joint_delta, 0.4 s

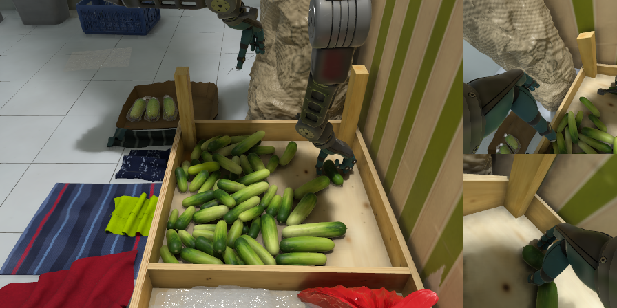R joints -16 12 -29 50 -60 -36 128, 183 -292 42, -4 3 -100, 71 -70 -5, 67, tips 15 6 124, 24 88 126, 6 88 125, -10 41 66. L joints -25 18 -67 116 -51 -76 71, 148 -20 361, 0 0 -100, -100 0 0, 96, tips 15 12 123, 21 -106 124, 4 -106 125, -13 -107 122. Torso joints 5. Base. Camera -684 -504 790, 65 43 -63, 54 -84 -3

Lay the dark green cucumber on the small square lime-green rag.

R505497499490496502506498t500503500i500499500m500498500r500500500
